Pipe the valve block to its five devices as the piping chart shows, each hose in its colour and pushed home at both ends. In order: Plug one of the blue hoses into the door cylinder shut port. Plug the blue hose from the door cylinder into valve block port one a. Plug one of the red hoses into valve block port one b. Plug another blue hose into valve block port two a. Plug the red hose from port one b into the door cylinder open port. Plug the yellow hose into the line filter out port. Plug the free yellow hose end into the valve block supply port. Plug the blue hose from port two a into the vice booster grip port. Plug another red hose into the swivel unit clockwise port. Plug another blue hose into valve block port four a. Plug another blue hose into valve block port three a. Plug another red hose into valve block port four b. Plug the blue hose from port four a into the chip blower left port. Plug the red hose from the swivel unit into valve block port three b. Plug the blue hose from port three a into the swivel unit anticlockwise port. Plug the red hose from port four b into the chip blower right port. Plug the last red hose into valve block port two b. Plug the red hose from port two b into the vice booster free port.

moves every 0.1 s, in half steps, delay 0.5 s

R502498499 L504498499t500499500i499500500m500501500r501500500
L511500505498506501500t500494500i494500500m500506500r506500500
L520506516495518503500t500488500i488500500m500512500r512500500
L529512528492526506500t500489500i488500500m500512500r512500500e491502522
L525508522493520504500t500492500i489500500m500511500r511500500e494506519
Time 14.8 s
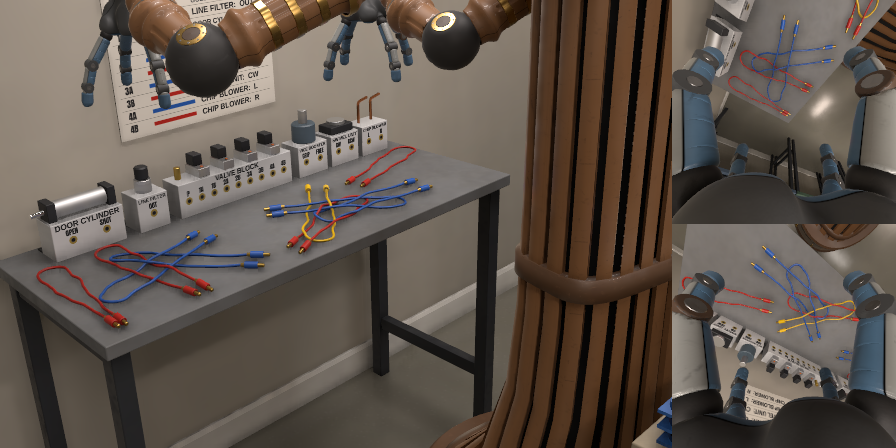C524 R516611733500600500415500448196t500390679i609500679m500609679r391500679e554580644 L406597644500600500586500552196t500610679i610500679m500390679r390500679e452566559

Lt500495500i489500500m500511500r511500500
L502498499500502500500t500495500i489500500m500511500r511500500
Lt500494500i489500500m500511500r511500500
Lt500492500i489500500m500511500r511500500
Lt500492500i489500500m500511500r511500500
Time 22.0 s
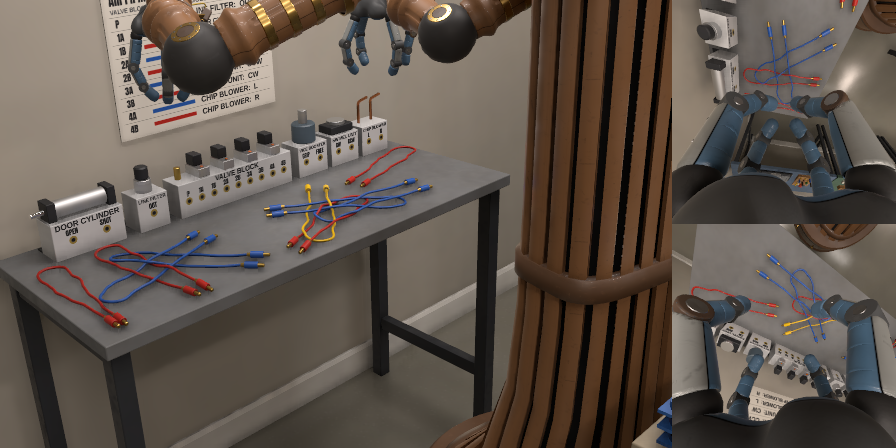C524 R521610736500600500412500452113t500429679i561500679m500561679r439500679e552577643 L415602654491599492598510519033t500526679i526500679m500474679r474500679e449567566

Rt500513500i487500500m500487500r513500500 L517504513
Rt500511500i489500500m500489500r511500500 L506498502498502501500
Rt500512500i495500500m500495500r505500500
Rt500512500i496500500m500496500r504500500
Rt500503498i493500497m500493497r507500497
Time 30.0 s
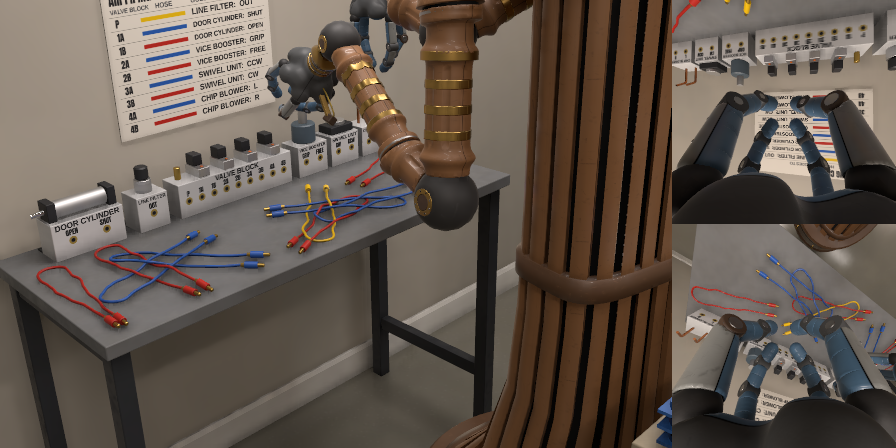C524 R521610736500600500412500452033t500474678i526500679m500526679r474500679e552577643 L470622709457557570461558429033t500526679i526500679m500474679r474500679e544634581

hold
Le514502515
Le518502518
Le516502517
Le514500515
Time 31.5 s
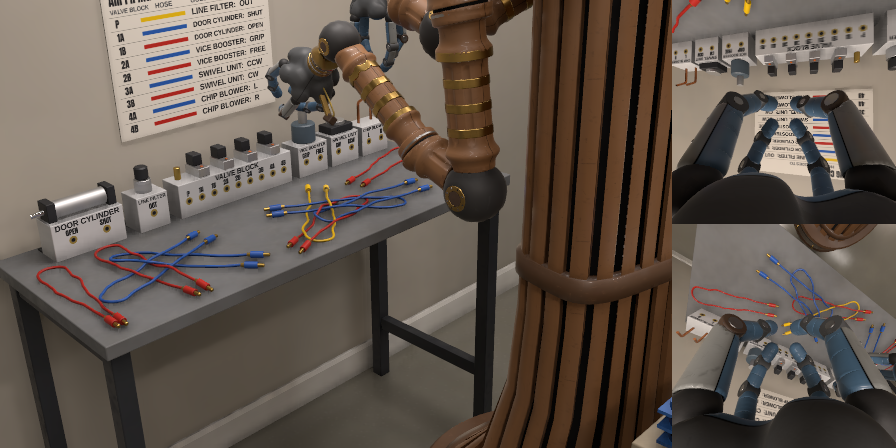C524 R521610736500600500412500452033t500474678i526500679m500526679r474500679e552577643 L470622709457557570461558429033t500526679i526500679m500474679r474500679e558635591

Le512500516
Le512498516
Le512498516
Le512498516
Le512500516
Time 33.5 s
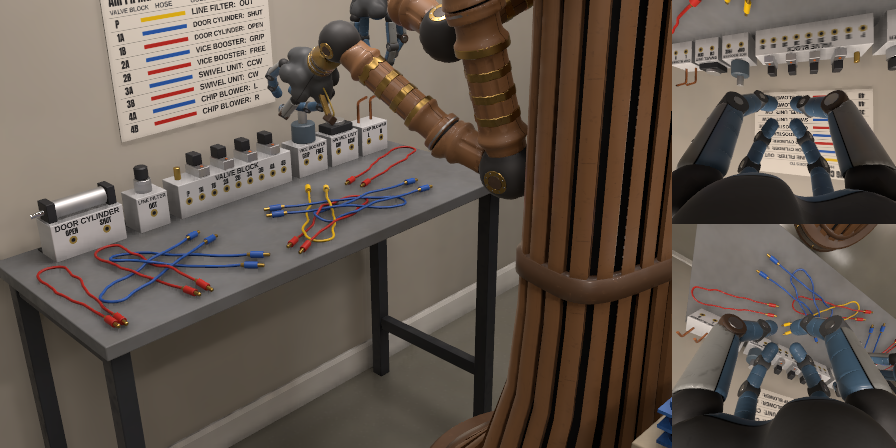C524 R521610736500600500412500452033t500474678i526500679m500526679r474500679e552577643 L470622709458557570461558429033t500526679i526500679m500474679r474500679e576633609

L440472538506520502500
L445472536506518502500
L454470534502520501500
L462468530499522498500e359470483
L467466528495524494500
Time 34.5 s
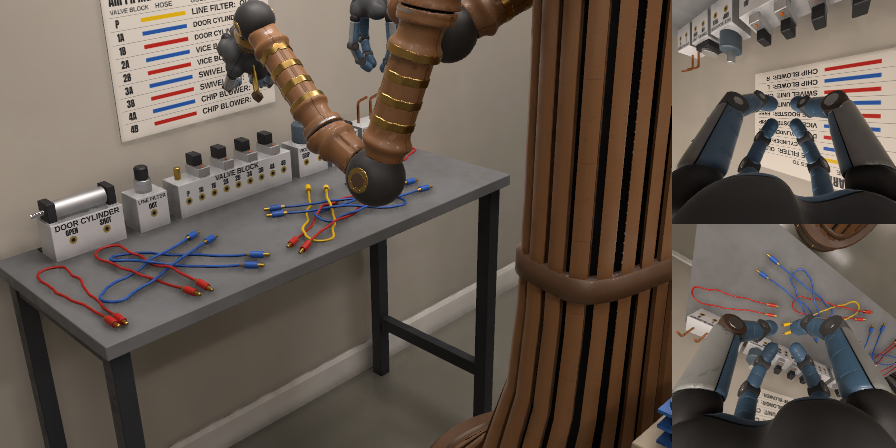C524 R521610736500600500412500452033t500474678i526500679m500526679r474500679e552577643 L443610727482555581441560446033t500526679i526500679m500474679r474500679e516633607

L546462466456512480500e404420519
L540468443455494489500e419426490
L531478426457478497500e431432467
L522484419461468505500e436432456
L515488421462464507500e438426456
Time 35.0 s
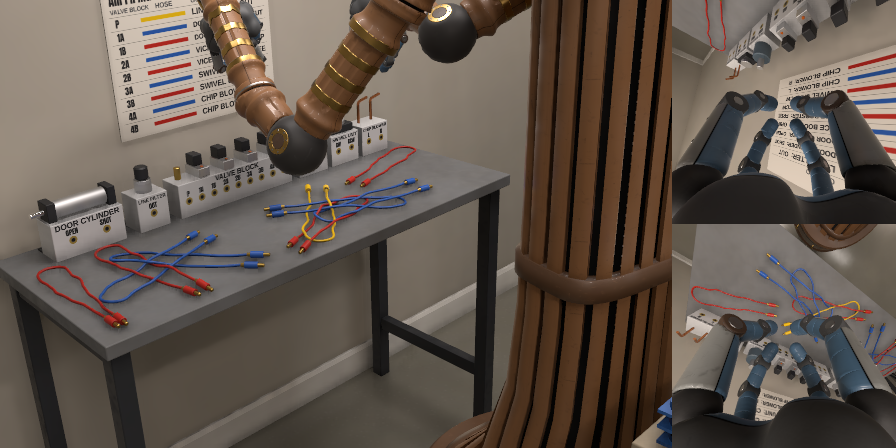C524 R521610736500600500412500452033t500474678i526500679m500526679r474500679e552577643 L445601730512570570436560451033t500526679i526500679m500474679r474500679e481616607

L512492424462464507500e439418461
L513496429465468506500e445416467
L512498439467472505500e453424475
L511496451474478503500e463434485
L509496463481484501500e474450490
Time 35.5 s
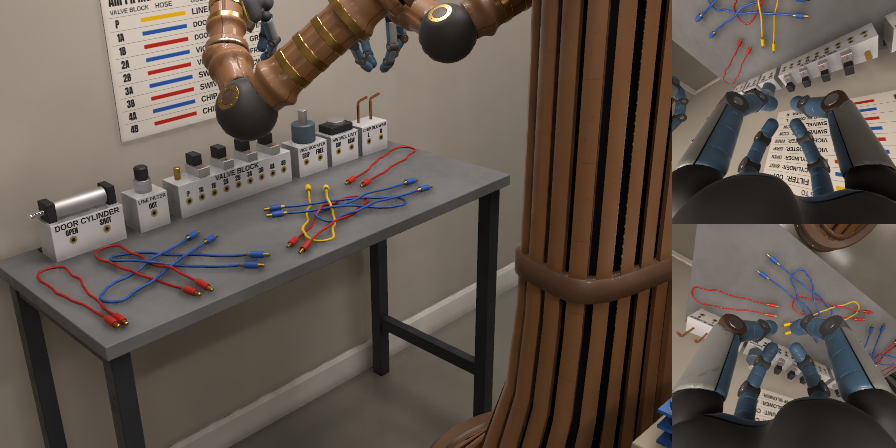C524 R521610736500600500412500452033t500474678i526500679m500526679r474500679e552577643 L453596709505592538453536419033t500526679i526500679m500474679r474500679e458594600

L507496475485490500500e483466495
Le491482502
L503498497
hold
hold
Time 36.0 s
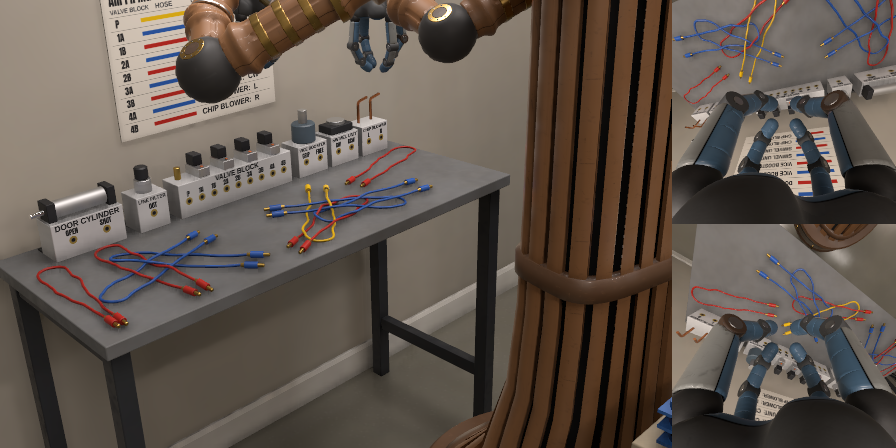C524 R521610736500600500412500452033t500474678i526500679m500526679r474500679e552577643 L454596693494599514473512405033t500526679i526500679m500474679r474500679e448578594

R516498515504504507500e492486498
R529498534506510516500e485468493
R543496553508516523500e475444494
R549496565511520526500e469430499
R553500572513522527500e477454514
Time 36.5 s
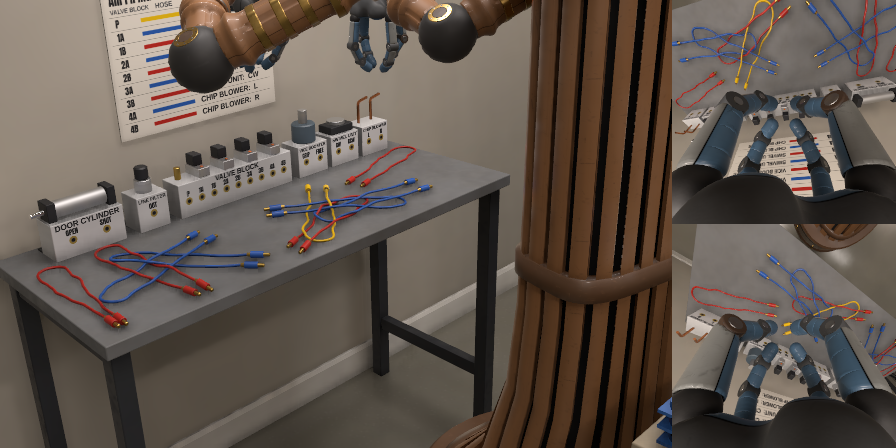C524 R521610736500600500412500452033t500474678i526500679m500526679r474500679e552577643 L454596691494599509476508403033t500526679i526500679m500474679r474500679e445573593

R554500577515524527500e489490528
R556500577517524528500e498510533
R559500576519524529500e501514532
R559498576521524527500e501516532
R559498576521524527500e502518534
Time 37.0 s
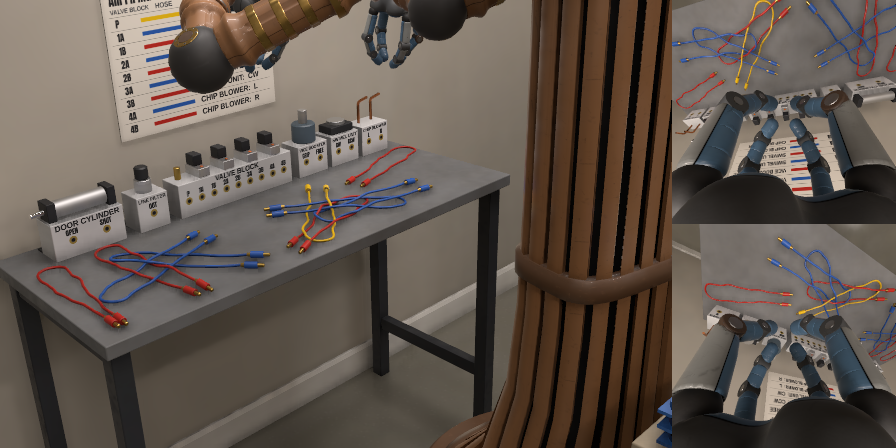C524 R530610749481598507408485463033t500474678i526500679m500526679r474500679e547566642 L454596691495599509476508403033t500526679i526500679m500474679r474500679e445573593

R556500577522524525500e511538533
R556502577524524526500
R556502577524524524500
R557502576526524525500e513530525
R553502572527524523500e513528521
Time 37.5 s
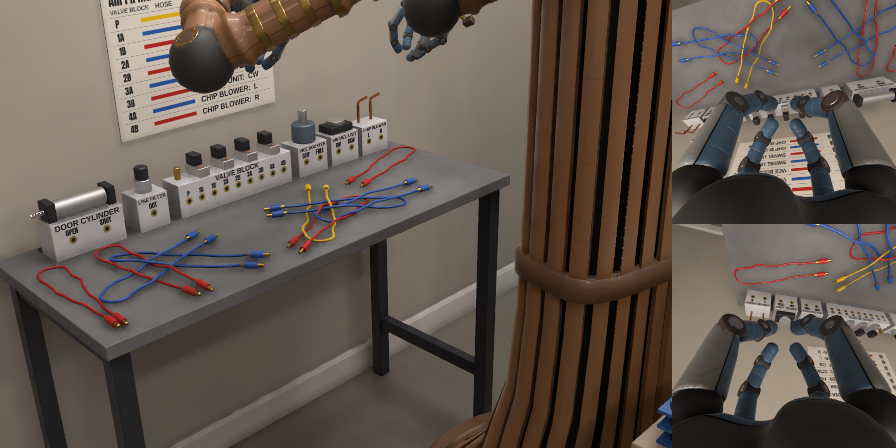C524 R544610771461587528408465480033t500474678i526500679m500526679r474500679e546566651 L454596691494599509476508403033t500526679i526500679m500474679r474500679e445573593

R550500571525522520500e513528519
R542500563522520517500e512526514
R533500550519516514500e512524508
R523500536516512509500e510520503
R517500526513510506500e508512500
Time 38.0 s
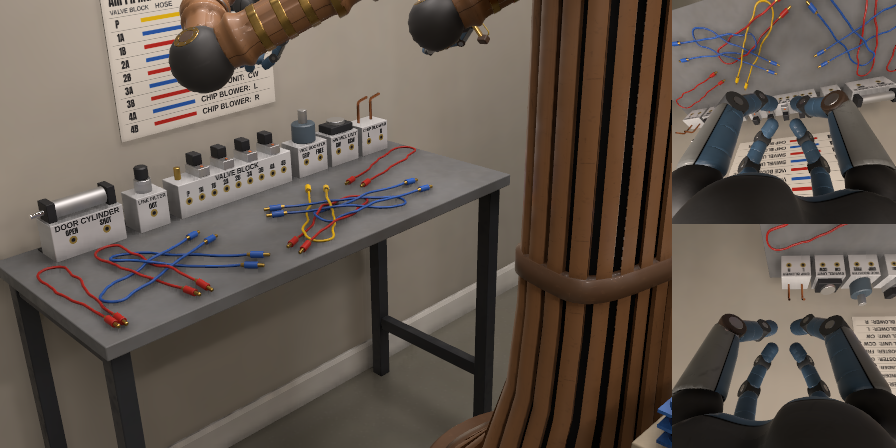C524 R558610794452568555415448491033t500474678i526500679m500526679r474500679e549575660 L454596691494599509476508403033t500526679i526500679m500474679r474500679e445573593

hold
hold
R502500499
hold
hold
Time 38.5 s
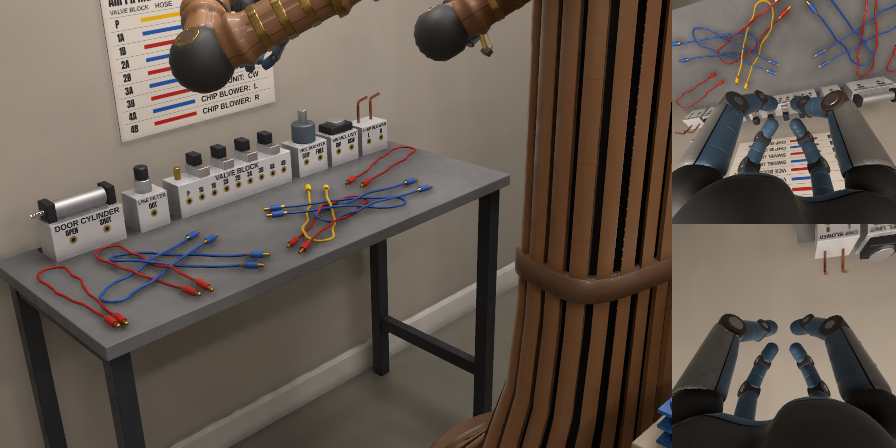C524 R566610808454552572421439493033t500474678i526500679m500526679r474500679e552581665 L454596691494599509476508403033t500526679i526500679m500474679r474500679e445573593

Re516526496
Re532552491
Re540560491 L504496499
Re544558492
Re545556495
Re549556496
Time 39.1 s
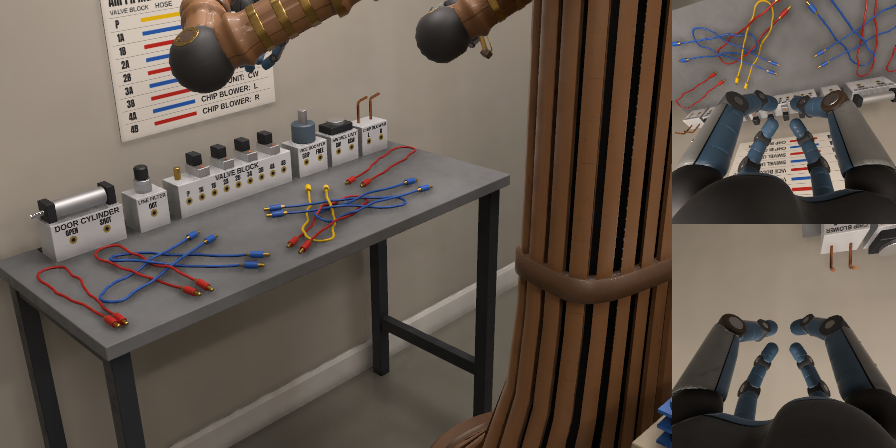C524 R567610809455550574421439493033t500474678i526500679m500526679r474500679e552582665 L454596691495599509476508403033t500526679i526500679m500474679r474500679e446573593

Re551556499
Re552552501
Re553550503
Re555548506
Re557546507
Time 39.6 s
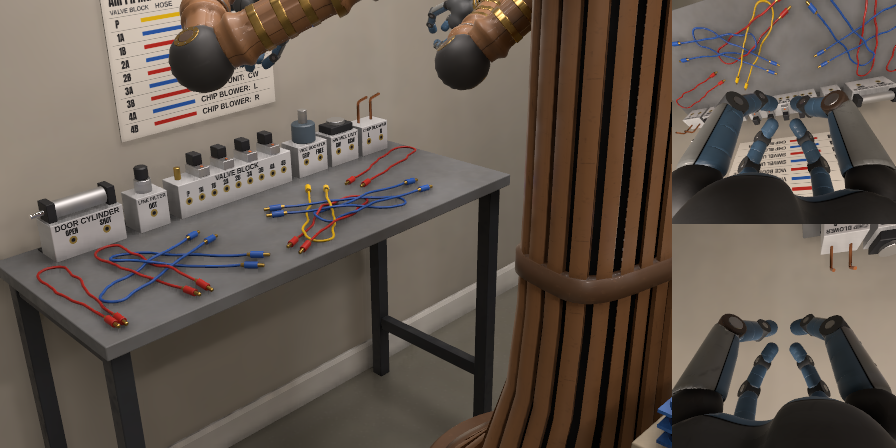C524 R567610809455550574421439494033t500474678i526500679m500526679r474500679e563597662 L454596691494599509476508403033t500526679i526500679m500474679r474500679e445573593

Re558544509
Re557542511
Re559540513
Re560536516
Re560534516
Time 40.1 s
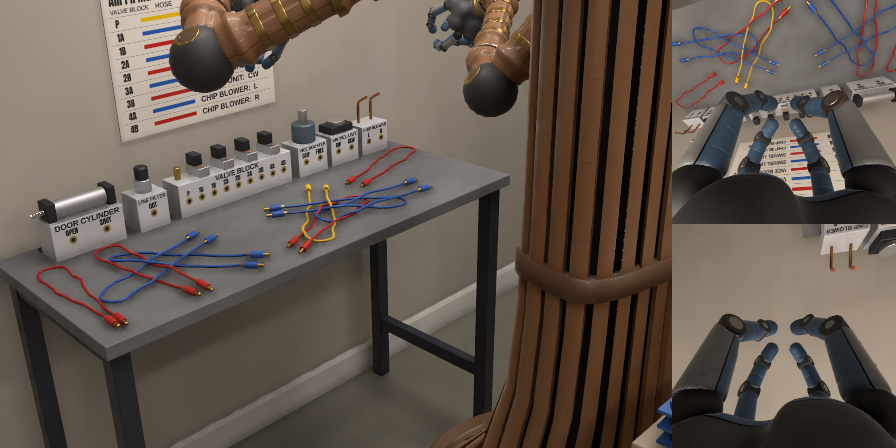C524 R567610809455550574421439494033t500474678i526500679m500526679r474500679e577611662 L454596691495599509476508403033t500526679i526500679m500474679r474500679e445573593

Re559530518
Re559528520
Re557526519
Re554522521
Re552518520
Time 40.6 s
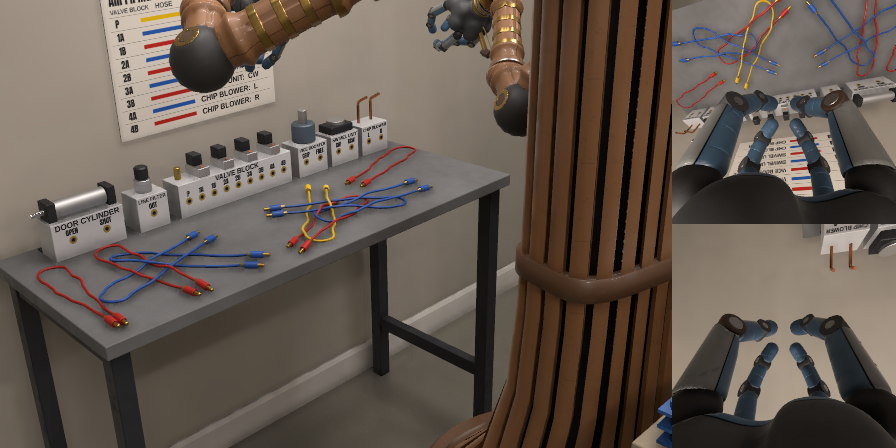C524 R567610809455550574421439494033t500474678i526500679m500526679r474500679e594622665 L454596691495599509476508403033t500526679i526500679m500474679r474500679e445573593

R504498499e550516521
Re544512520
Re537510515
hold
hold
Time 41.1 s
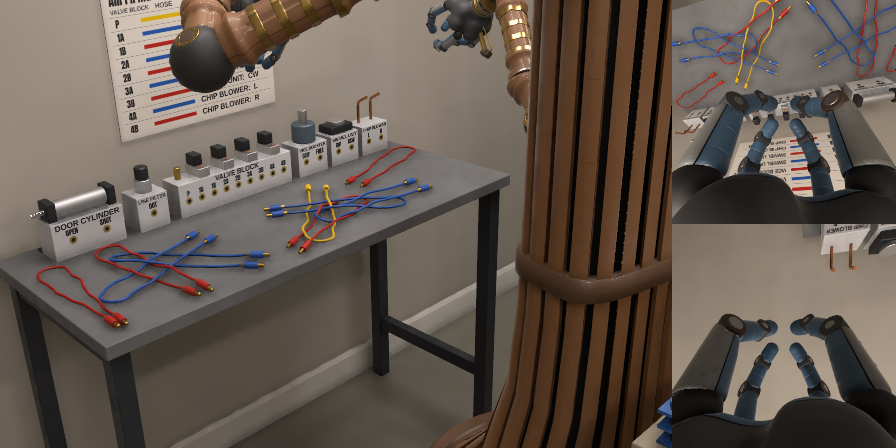C524 R567610809455550574421439494033t500474678i526500679m500526679r474500679e610630670 L454596691495599509476508403033t500526679i526500679m500474679r474500679e445573593

R506500502
R519500512500492500500
R535498523500482500500
R544496528499478502500e460484536
R546494528498476501500e448478547
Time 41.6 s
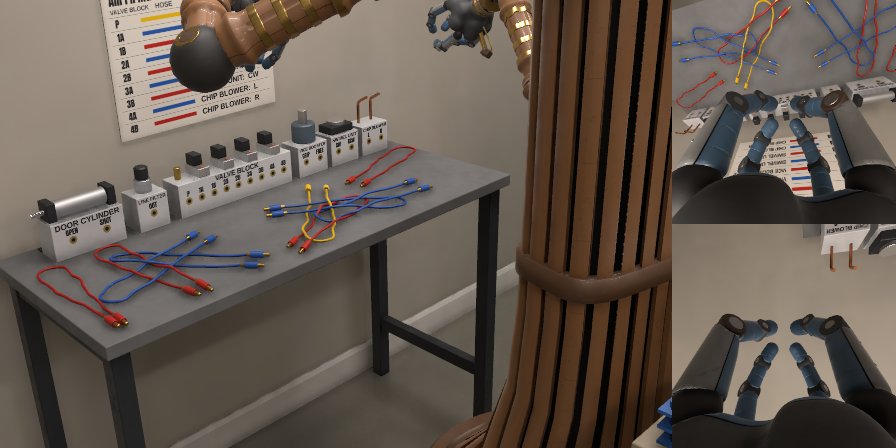C524 R567610809455550574421439493033t500474678i526500679m500526679r474500679e621633674 L455596691494599509476508403033t500526679i526500679m500474679r474500679e445573593

R544492528498474499500e452474563
R540488520494472498500
R530484511489472497500
R525482506485470493500
R524484505485470493500
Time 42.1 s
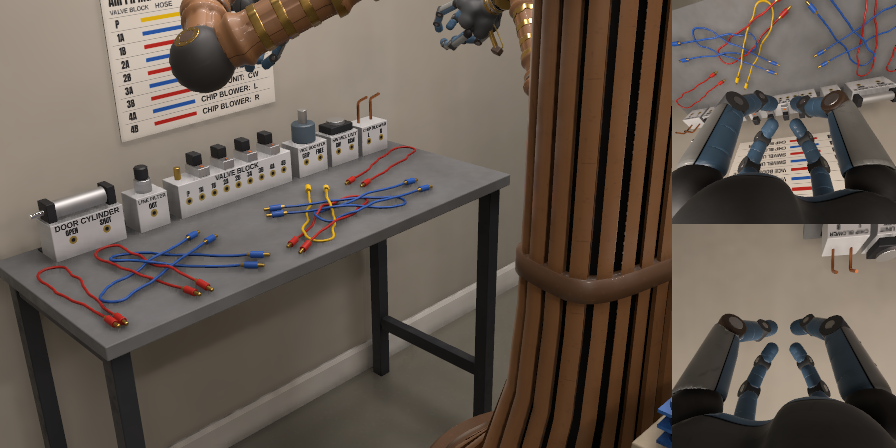C524 R573610814447550569422439485033t500474678i526500679m500526679r474500679e617631679 L455596691494599509476508403033t500526679i526500679m500474679r474500679e445573593

R518486501487478494500
R509488497491488495500
R502490492493492496500
R501492490493492496500
R500492492491494495500
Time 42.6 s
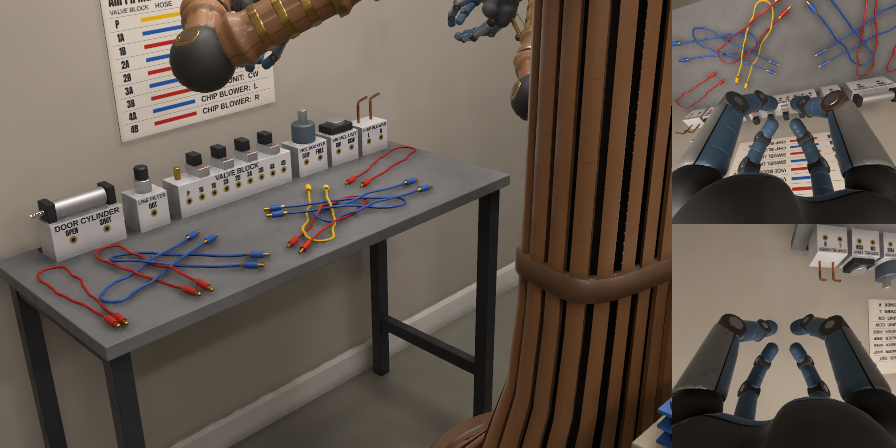C524 R581607818433556548427439470033t500474678i526500679m500526679r474500679e605623699 L454596691494599509476508403033t500526679i526500679m500474679r474500679e445573593

R501490496493494496500e503488526
R504486499495492496500e543506530
R504490495492492498500e579520528
R503496490490492497500e587522524
R501494490492492498500e579514524
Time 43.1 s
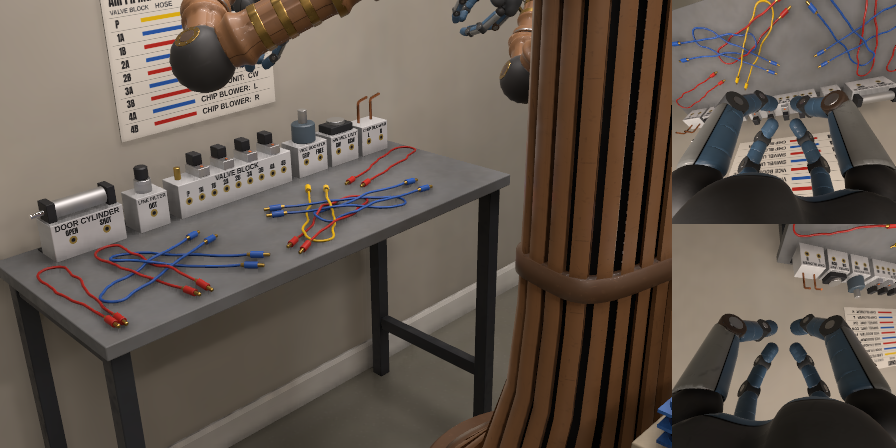C524 R583604816430563534428440465033t500474678i526500679m500526679r474500679e603617711 L454596691494599509476508403033t500526679i526500679m500474679r474500679e445573593

R501494490492492498500e572510524
R502494488492494498500e570506523
R506492487492496498500e568502525
R509494484491498495500e568498523
R507492483491498495500e566494524
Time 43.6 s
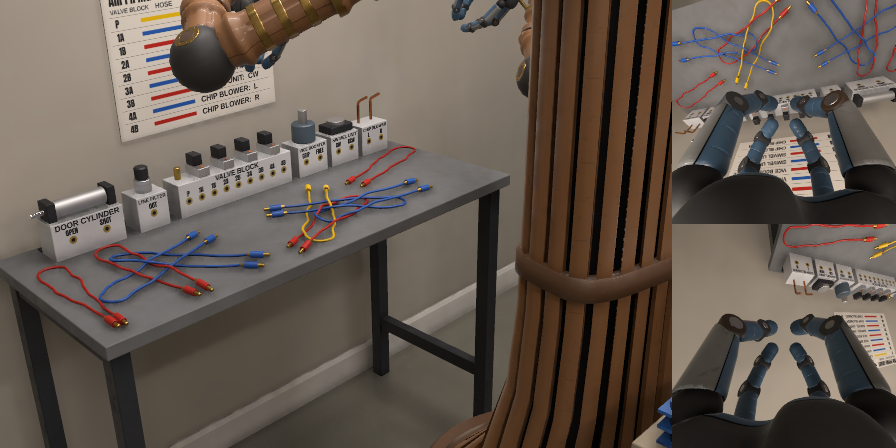C524 R582602815431569524428440465033t500474678i526500679m500526679r474500679e616618718 L455596691494599509476508403033t500526679i526500679m500474679r474500679e445573593

R507490485491498495500e563490527
R508492486492498493500e562486529
R507492485492498493500e558484528
R507490485491498495500e554480529
R514492481490502491500e558478528
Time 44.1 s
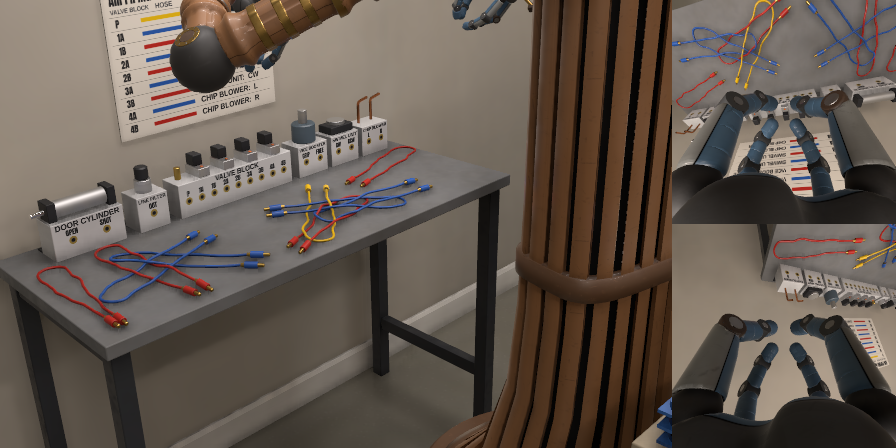C524 R583601811434574516426442466033t500474678i526500679m500526679r474500679e635620724 L454596691495599509476508403033t500526679i526500679m500474679r474500679e445573593

R526490475490512484500e573474528
R536490469489518480500e587466530
R541488467490520478500e597456533
R551488463491526474500e608440537
R558490461492530470500e615424541
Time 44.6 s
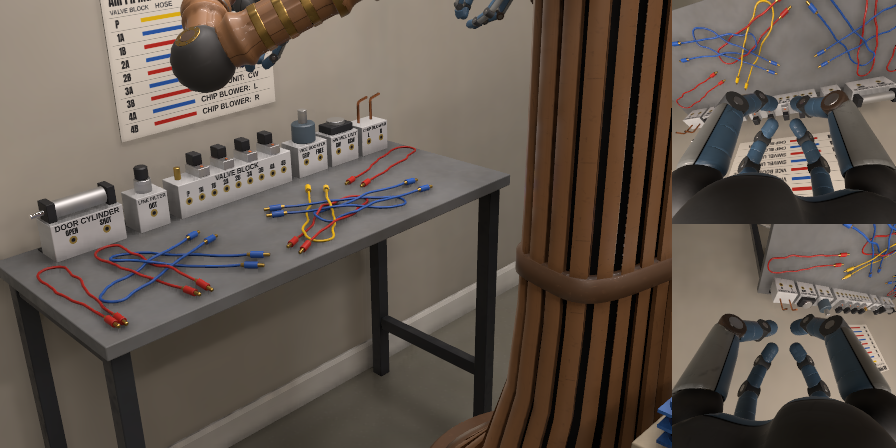C524 R584599807440579509422445470033t500474678i526500679m500526679r474500679e651616731 L455596691495599509476508403033t500526679i526500679m500474679r474500679e445573593

R561492458491532468500e614404545
R558494459489532467500e603392548
R552494466490526472500e579396543
R542494473490520478500e554410535
R529492480492516485500e534430527
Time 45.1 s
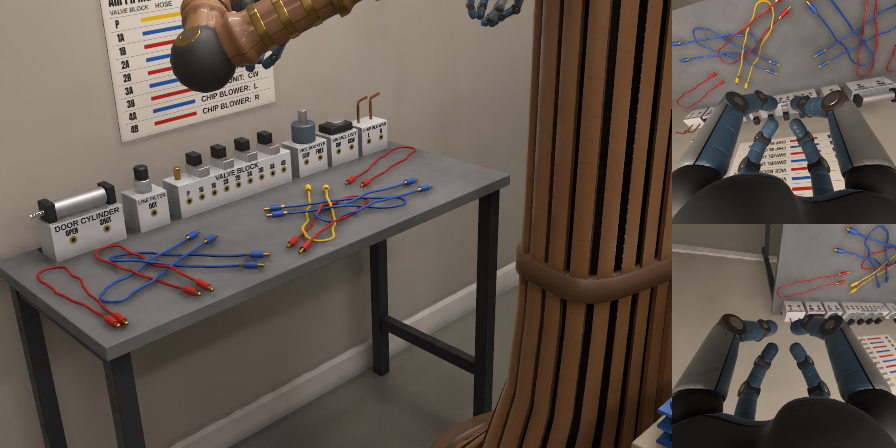C524 R594597799459590511409460490033t500474678i526500679m500526679r474500679e676607738 L455596691495599509476508403033t500526679i526500679m500474679r474500679e446573593

R521492487493510489500e519450520
R511494493495504494500e506472514
hold
hold
R501498498
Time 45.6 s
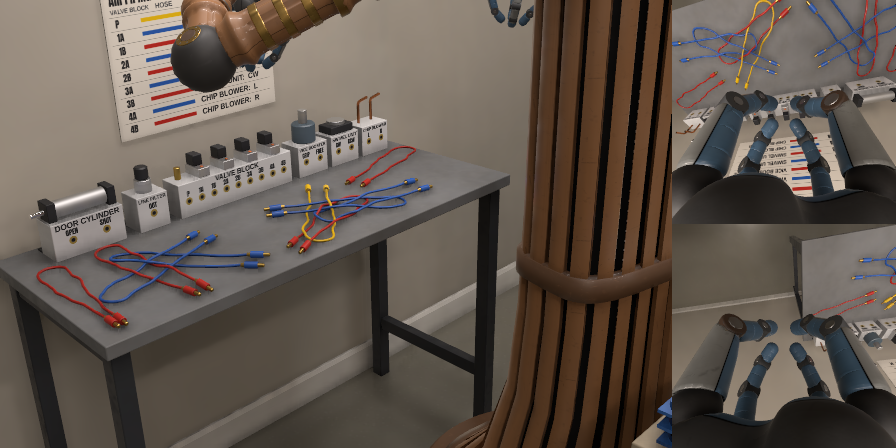C524 R610597789488599512403486518033t500474678i526500679m500526679r474500679e701581748 L455596691494599509476508403033t500526679i526500679m500474679r474500679e446573593

hold
hold
R501498496
R499498496
hold
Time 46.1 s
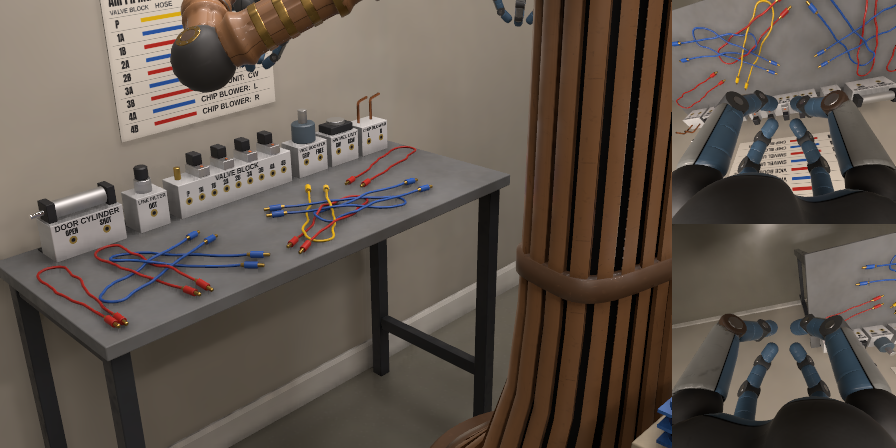C524 R613596788494599509403492523033t500474678i526500679m500526679r474500679e704575750 L455596691494599509476508403033t500526679i526500679m500474679r474500679e445573593

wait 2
B500503502
B500512507
B501526514
B501538521
B501548527
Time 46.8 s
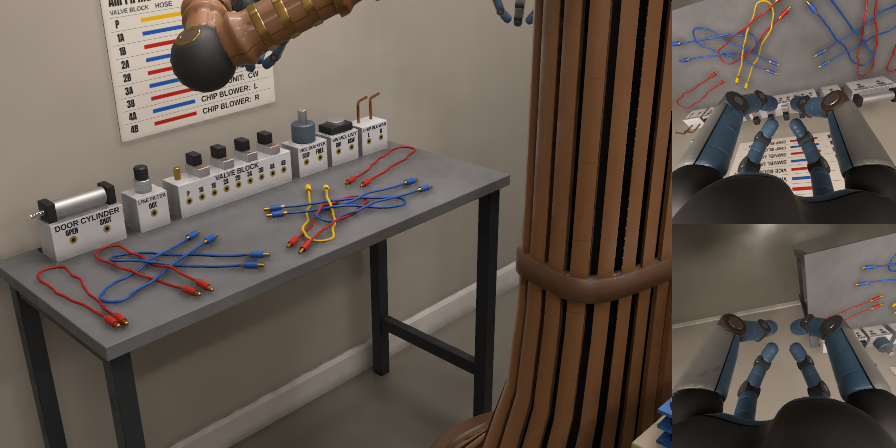C524 R612596787494599509403492523033t500474678i526500679m500526679r474500679e704575750 L455596691494599509476508403033t500526679i526500679m500474679r474500679e445573593

B501554531
B501556532
B500555532
B500550529
B500542525
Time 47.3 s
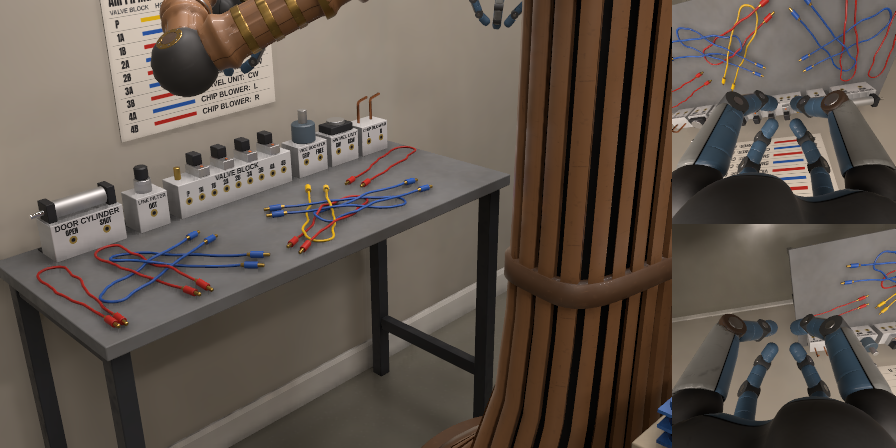C524 R594597781493599508402491518033t500474678i526500679m500526679r474500679e689575749 L441595677493599508480507402033t500526679i526500679m500474679r474500679e438573581

B500531519
B501519512
hold
hold
hold
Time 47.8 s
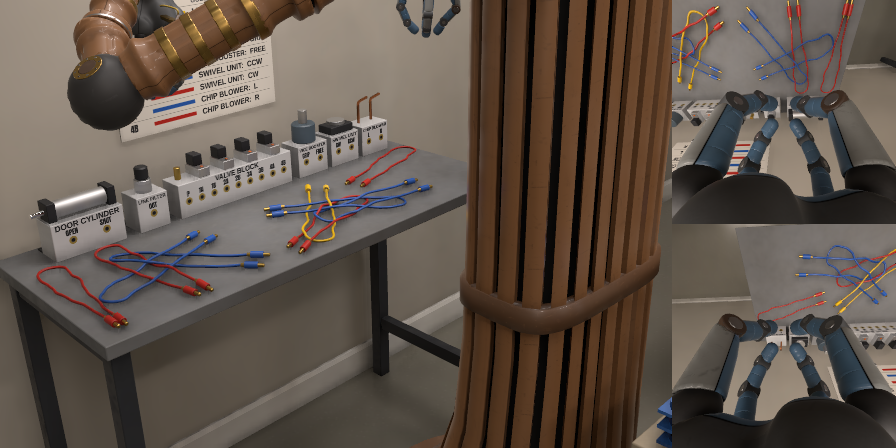C524 R549596762493599508401492507033t500474678i526500679m500526679r474500679e649575742 L409596641493599508492508401033t500526679i526500679m500474679r474500679e418573546

hold
hold
hold
hold
hold
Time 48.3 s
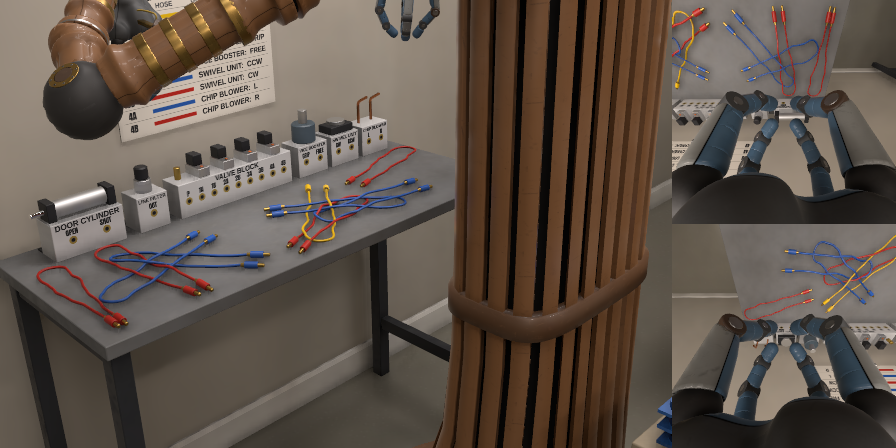C524 R539597758492599507400492504033t500474678i526500679m500526679r474500679e636575739 L404596633493599508495508400033t500526679i526500679m500474679r474500679e413573534

hold
hold
R502504499 L502504499
R501516498e496516501 L501516498e499516504
R501530496e495532503 L501530496e499532504
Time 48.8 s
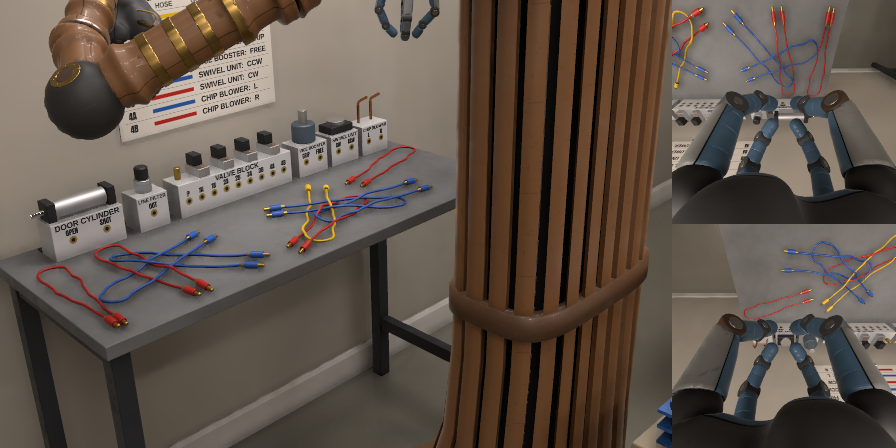C524 R539596757492599508400492503033t500474678i526500679m500526679r474500679e636575739 L403596632493599508495508400033t500526679i526500679m500474679r474500679e413573534

R501544498e498544501 L501544498e499544502
R501550498e498546499 L501550498e501546502
R502548499e498544499 L502546499e501544502
R502540499e498540501 L502538499e499540504
R503534497e495538503 L502536499e497538503
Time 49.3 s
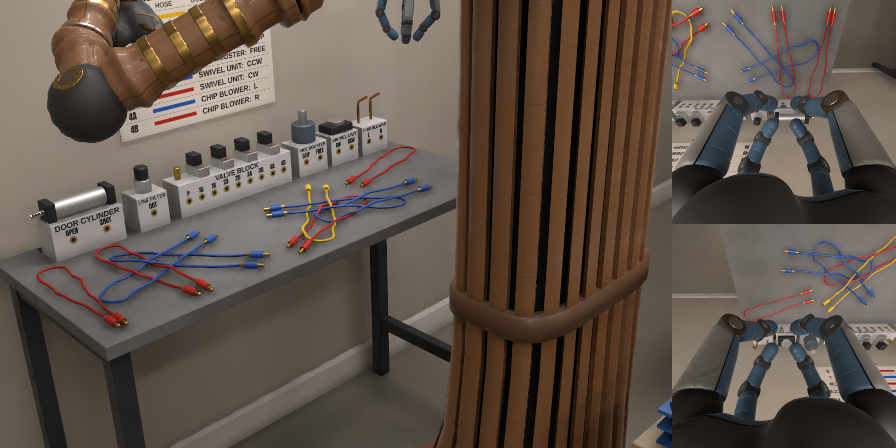C524 R539599757492599508400492504033t500474678i526500679m500526679r474500679e636577739 L403598632493599508495508400033t500526679i526500679m500474679r474500679e414575534

R501536496e495540503 L501538498e497540503
R501540498e495542503 L501540498e499542504
R502540501e496540501 L501540498e499542504
R502536499e497538503 L502536499e497538503
R502526499e496532507 L502524499e494530507
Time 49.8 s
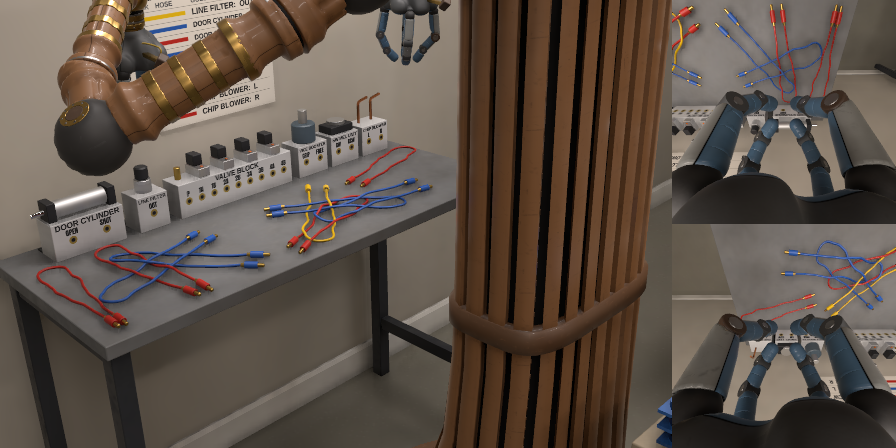C524 R539612757492599508400492504033t500474678i526500679m500526679r474500679e636589738 L403611632493599508495508400033t500526679i526500679m500474679r474500679e414587534

R501510498 L502510499
R501500498
hold
hold
hold
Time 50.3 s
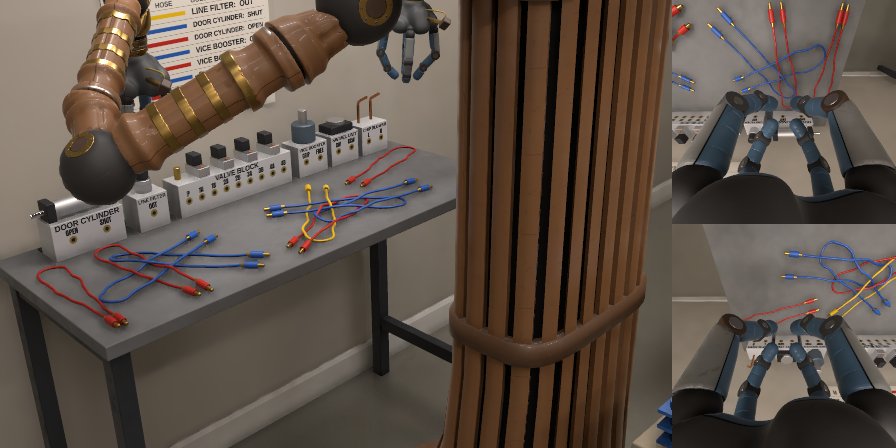C524 R539623757492599507400492504033t500474678i526500679m500526679r474500679e636600738 L403622632493599508495508400033t500526679i526500679m500474679r474500679e414598534

L503512511500510500500e492484500
L506526527500522500500e483466501
L508540542502534501500e477450499
L511550553502542501500e473442506
L512556556502546501500e477456520
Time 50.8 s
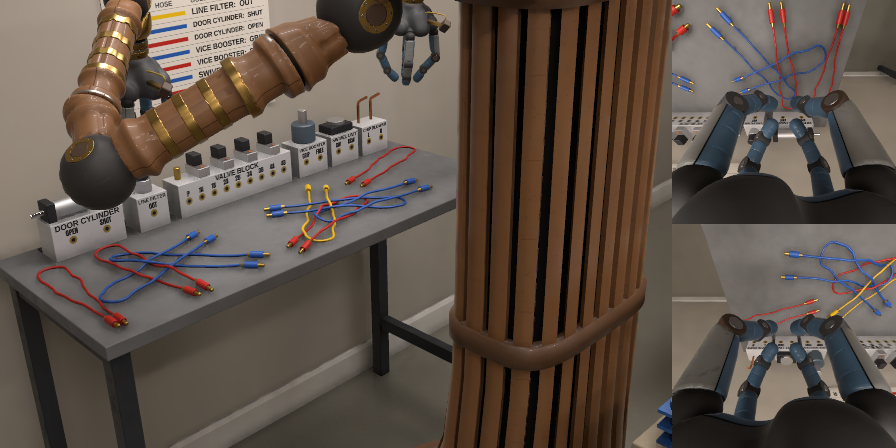C524 R539623757492599508400492504033t500474678i526500679m500526679r474500679e636602739 L403623632493599508495508400033t500526679i526500679m500474679r474500679e413600534

L514558558504548501500e486486533
L515558561504550501500
L515556561504550501500
L516556559504548499500
L516558559504548499500
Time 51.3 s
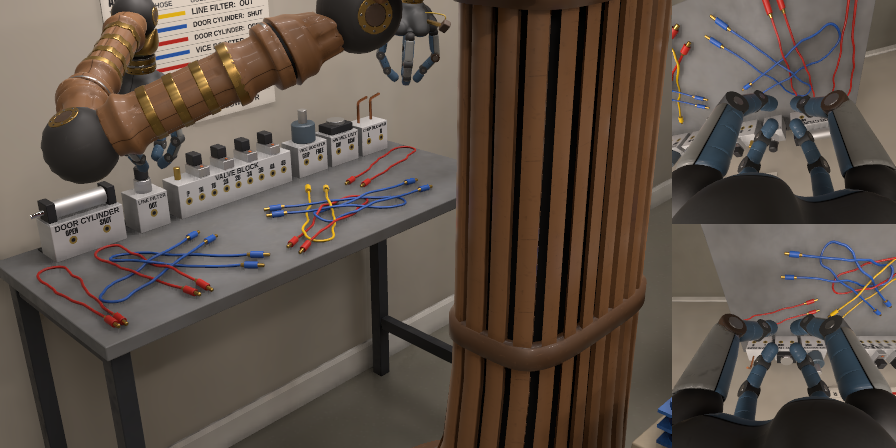C524 R539623757492599508400492504033t500474678i526500679m500526679r474500679e636602739 L405633643495599509467507406033t500526679i526500679m500474679r474500679e409590535

L516558559504548501500
L514556558504546501500e506530558
L510550551502540501500
L508540542502532501500
L505528531504524501500
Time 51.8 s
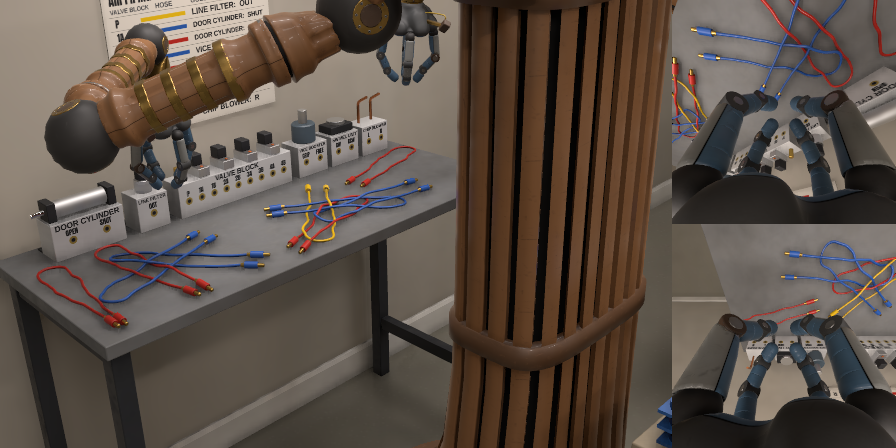C524 R539623757492599508400492504033t500474678i526500679m500526679r474500679e636602739 L409649660501599512428509431033t500526679i526500679m500474679r474500679e406590546

L502518520504516501500
L502508509502508501500
L502502501
hold
hold
